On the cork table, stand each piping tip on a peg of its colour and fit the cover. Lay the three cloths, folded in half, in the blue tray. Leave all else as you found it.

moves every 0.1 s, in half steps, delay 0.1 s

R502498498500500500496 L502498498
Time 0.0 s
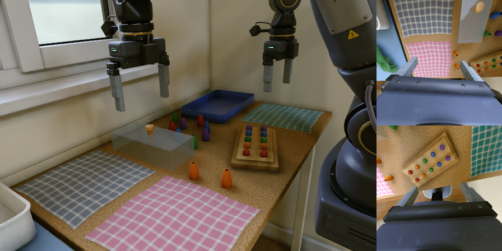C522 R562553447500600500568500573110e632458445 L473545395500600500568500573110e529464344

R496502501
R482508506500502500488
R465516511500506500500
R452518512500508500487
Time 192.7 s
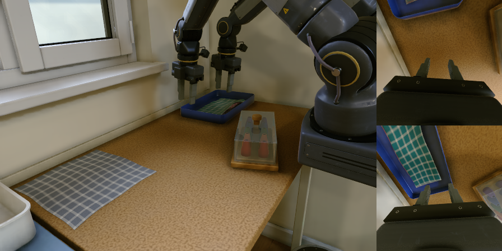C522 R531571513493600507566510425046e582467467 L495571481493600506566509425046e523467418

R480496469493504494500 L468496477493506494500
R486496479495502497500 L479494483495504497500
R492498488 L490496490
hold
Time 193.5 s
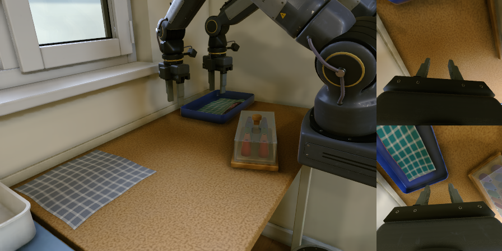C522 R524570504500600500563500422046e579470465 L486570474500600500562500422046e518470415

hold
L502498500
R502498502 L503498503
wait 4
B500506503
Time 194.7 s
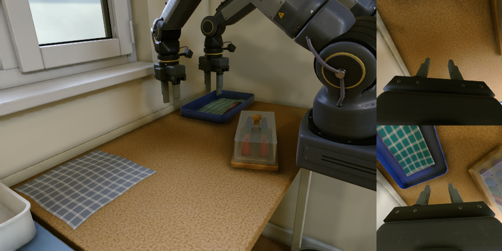C522 R518570498500600500565500424046e573470460 L480570467500600500564500423046e514470409

B498558531
R502498498 B498564534
B498567535
B498569536
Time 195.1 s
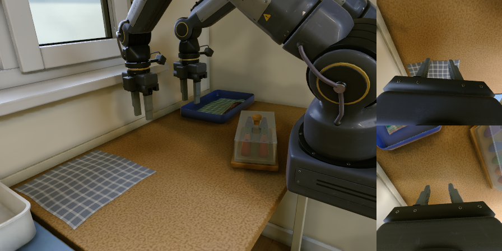C522 R498570475500600500570500429046e554470438 L463570441500600500570500428046e500470382

B498566535
B498561532
B498554528
B499545524
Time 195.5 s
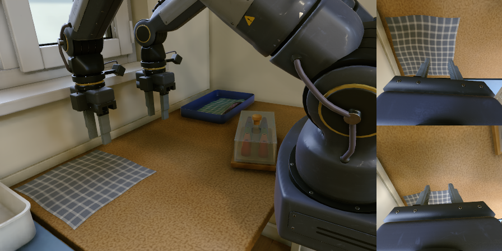C522 R472570437500600500578500437046e534470410 L440570399500600500577500436046e485470348

B499535519
R503500503 B500523512
B500511506
hold
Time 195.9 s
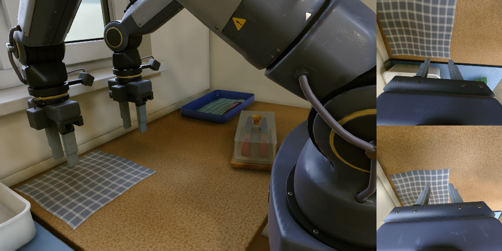C522 R460570417500600500581500441046e524470394 L431570377500600500581500441046e479470330

hold
hold
hold
hold
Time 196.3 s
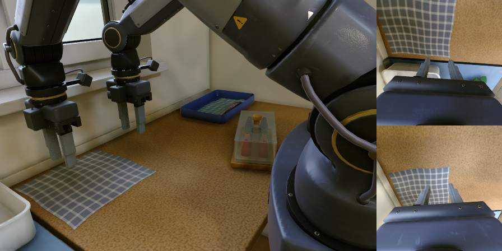C522 R460570416500600500581500442046e523470393 L431570377500600500581500441046e478470329

hold
hold
R497504503 L497504503
R492510509 L492508507
R485516511 L488514510
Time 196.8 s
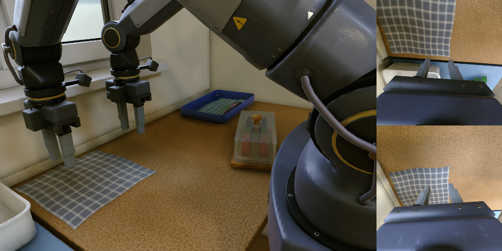C522 R460570416500600500581500442046e523471393 L431570377500600500581500441046e478471329

R483520515 L483520513
R478526518 L478524518
R475532521 L473528521
R471532520 L471532520
